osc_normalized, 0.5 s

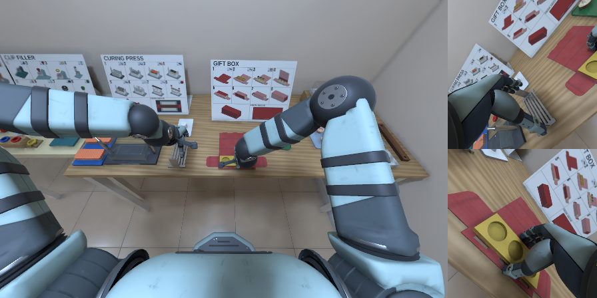R 484 -62 18, 0 0 -100, 100 -1 0, 63, tips 13 1 104, 18 77 105, 3 77 106, -11 77 102. L 472 153 151, 0 0 -100, -100 1 0, 81, tips 13 10 103, 18 -89 104, 3 -90 105, -11 -90 102. Base. Head 0 54. Camera 127 1 606, 58 0 -81, 0 -100 0

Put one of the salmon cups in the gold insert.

[0.001, 0.006, 0.083, 0.000, 0.000, 0.000, -0.66, 0.000, 0.000, 0.000, 0.000, 0.000, 0.000, 0.000, 0.000, 0.000, 0.000, 0.000, 0.000, 0.000, 0.000, 0.000, 0.000, 0.000, 0.000, -1.00, 0.000, 0.000, 0.000, 0.000, 0.000, 0.000, 0.000, 0.000, 0.000, 0.000, 0.000, 0.000, 0.000, 0.000, 0.000, 0.000, 0.000]
